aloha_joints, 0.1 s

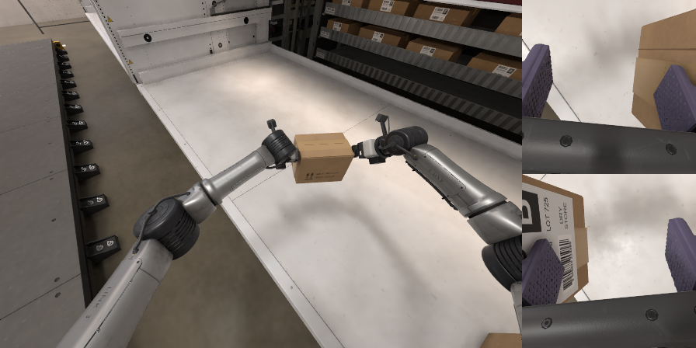R joints 76 45 -72 67 -99 57 11, 727 -358 489, 54 24 -81, 19 -97 -16, 91. L joints 73 -1 -68 58 -140 73 58, 712 -71 483, 57 -13 -81, -2 -99 14, 91. Torso joints 399. Base. Head 0 50. Camera 236 0 967, 64 0 -77, 0 -100 0
[1.283, -0.023, -1.187, 1.016, -2.444, 1.266, 1.004, 0.97, 1.323, 0.791, -1.262, 1.165, -1.728, 0.993, 0.186, 0.97, 0.399, 0.000, 0.000, 0.000, -0.001, 0.879]

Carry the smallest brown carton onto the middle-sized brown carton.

[1.274, -0.036, -1.190, 1.009, -2.447, 1.241, 1.011, 1.00, 1.310, 0.780, -1.261, 1.168, -1.719, 0.975, 0.184, 1.00, 0.425, 0.000, 0.000, 0.000, 0.002, 0.879]
